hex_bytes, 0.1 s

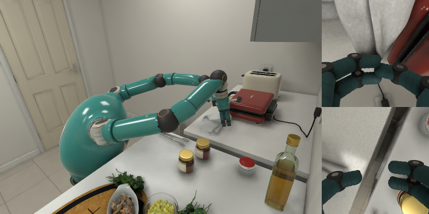R 290 464 766, 24 97 1, -24 7 -97, 32, tips 0 -25 130, 12 24 131, -12 24 131. L 381 512 991, 62 77 -17, 56 -28 78, 0, tips 0 7 129, 12 -2 130, -12 1 129. Camera 614, -3 43 90, 100 7 0

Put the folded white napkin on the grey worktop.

84684781C7FE80D77FBF980080080080080080080080080080F7A98A08007EA7E4FFF800800800800800800800800800
